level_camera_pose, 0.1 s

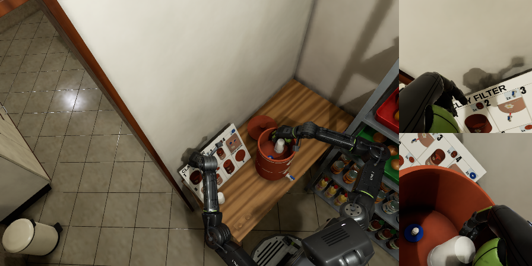R 267 1366 649, 0 100 0, -86 0 51, 42, tips 9 17 124, 23 75 125, 6 74 125, -10 40 60, -22 40 54. L -150 1276 518, 12 99 7, 80 -6 -60, 30, tips 15 -16 124, 15 -77 125, 7 -44 74, -10 -40 66, -21 -39 59. Base. Camera 1645, -11 88 47, 99 13 0
R567842412500600500414500551042t500500500i500500500m500500500r500500500l500500500 L462819380512599507580494440030t500500500i500500500m500500500r500500500l500500500 B500500500

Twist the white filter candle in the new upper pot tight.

R566842412500600500409500542053t503494500i500507500m500508500r500500502l500500502 L462819380512599507580495440029r500499499l499500500
